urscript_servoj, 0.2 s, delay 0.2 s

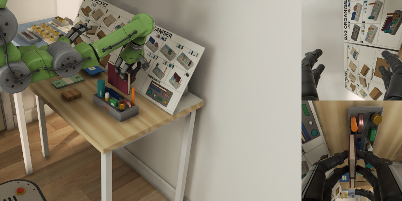R joints 1 9 71 29 144 145 -59, 566 -116 155, -5 34 -94, -99 -15 0, 9, tips 18 -11 146, 18 14 146, -18 13 146, -18 -11 146. L joints -33 -58 62 90 84 48 -110, 509 111 215, 99 13 -1, -1 -1 -100, 122, tips 18 69 146, 18 -69 147, -18 -69 146, -18 69 147. Torso joints 636. Base. Camera -134 -1261 878, 50 69 -53, 83 -56 6
servoj([0.0090, 0.1573, 1.2436, 0.5121, 2.5098, 2.5327, -1.0341]) # right
rq_move(238) # right
set_thumb([0.018, -0.011, 0.146]) # right
set_index([0.018, 0.014, 0.146]) # right
set_middle([-0.018, 0.013, 0.146]) # right
set_ring([-0.018, -0.011, 0.146]) # right
servoj([-0.5844, -1.0054, 1.0863, 1.5764, 1.4645, 0.8334, -1.9249]) # left
rq_move(9) # left
set_thumb([0.018, 0.069, 0.146]) # left
set_index([0.018, -0.069, 0.147]) # left
set_middle([-0.018, -0.069, 0.146]) # left
set_ring([-0.018, 0.069, 0.147]) # left
set_torso([0.636])
set_base([0.000, 0.000, 0.0000])

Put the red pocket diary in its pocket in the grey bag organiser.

servoj([0.0293, 0.1253, 1.2148, 0.5426, 2.5354, 2.4930, -1.0355]) # right
rq_move(255) # right
set_thumb([0.018, 0.012, 0.134]) # right
set_index([0.018, -0.017, 0.129]) # right
set_middle([-0.018, -0.017, 0.129]) # right
set_ring([-0.018, 0.018, 0.128]) # right
servoj([-0.5888, -1.0008, 1.0835, 1.5740, 1.4555, 0.8411, -1.9215]) # left
rq_move(8) # left
set_middle([-0.018, -0.068, 0.146]) # left
